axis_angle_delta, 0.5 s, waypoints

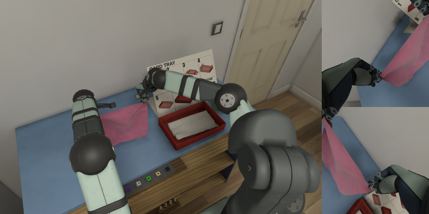R 654 -60 261, -4 0 -100, 99 12 -4, 0, tips 12 36 105, 19 41 105, 2 42 105, -11 38 102. L 654 152 261, -3 0 -100, -99 12 3, 0, tips 13 -39 104, 21 -43 106, 3 -41 106, -11 -38 102. Base. Camera 8 190 911, 63 -33 -71, -46 -89 0

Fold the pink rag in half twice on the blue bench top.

right position: -0.8 -0.1 -1.2; rotation: 0.11 -0.99 0.13 3.9; thumb: 0.3 2.1 -1.0; index: -0.3 -1.3 -0.6; middle: 0.2 -0.6 -0.3; ring: 0.0 0.1 0.0
left position: -0.9 0.0 -1.7; rotation: -0.11 -0.99 0.00 3.8; thumb: 0.2 -1.8 -0.9; index: -0.4 1.4 -0.6; middle: 0.1 0.7 -0.4; ring: 0.0 0.0 0.0
base: 0.0 0.0 0.0
